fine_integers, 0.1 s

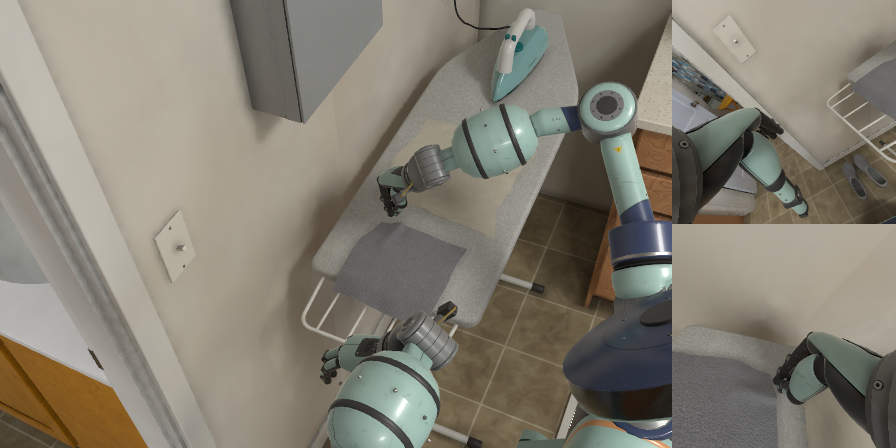R 586 -399 944, 0 1 -100, 88 -48 -1, 0, tips 14 44 121, 23 48 125, 4 48 124, -12 51 122. L 425 51 1062, 0 0 -100, -100 0 0, 96, tips 15 12 123, 21 -106 124, 4 -106 125, -13 -107 122. Camera 117 577 2097, 36 -57 -74, -89 -45 -8
58599,-39941,94352,-26897,-16030,-8,0,1439,4380,12127,2312,4838,12481,412,4761,12406,-1245,5068,12198,42533,5068,106230,-22200,22205,15,9600,1503,1197,12309,2111,-10564,12424,397,-10618,12530,-1256,-10691,12154

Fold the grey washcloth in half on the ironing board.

58994,-39799,94052,-27363,-15206,-8,1314,1439,2580,12327,2212,6638,12681,312,6861,12606,-1345,6768,12298,42604,5117,106185,-22205,22210,8,9600,1502,1195,12310,2112,-10563,12425,397,-10616,12531,-1257,-10692,12153
